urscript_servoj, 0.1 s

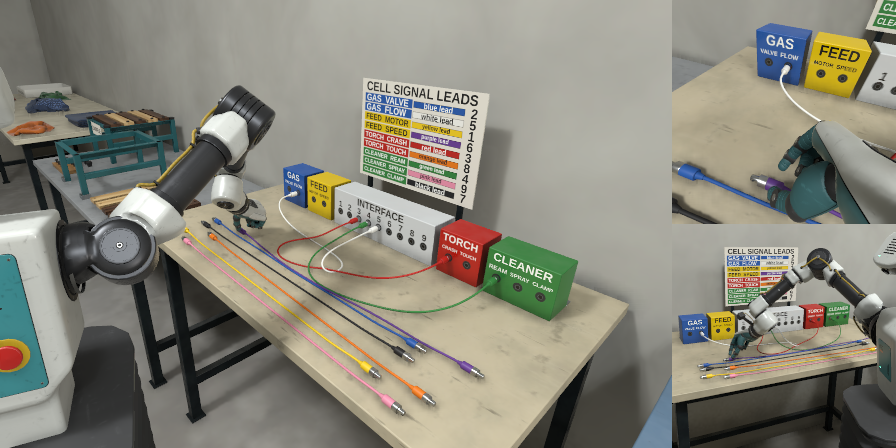R joints -28 134 95 -118 31 -38, 561 -467 29, 47 17 -87, 34 -94 0, 11, tips 15 29 124, 15 65 125, 6 44 74, -10 41 66, -21 39 59. Torso joints 217. Base. Camera -648 -259 587, 84 -35 -42, -38 -92 1
servoj([-0.4801, 2.3398, 1.6606, -2.0666, 0.5375, -0.6713])
rq_move(226)
set_thumb([0.015, 0.029, 0.124])
set_index([0.015, 0.065, 0.125])
set_middle([0.006, 0.044, 0.074])
set_ring([-0.010, 0.041, 0.066])
set_little([-0.021, 0.039, 0.059])
set_torso([0.217])
set_base([0.000, 0.000, 0.0000])

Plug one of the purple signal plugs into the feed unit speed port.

servoj([-0.5214, 2.3647, 1.6597, -2.1152, 0.5259, -0.5903])
rq_move(227)
set_thumb([0.015, 0.028, 0.124])
set_middle([0.006, 0.043, 0.074])
set_base([0.000, 0.000, -0.0001])
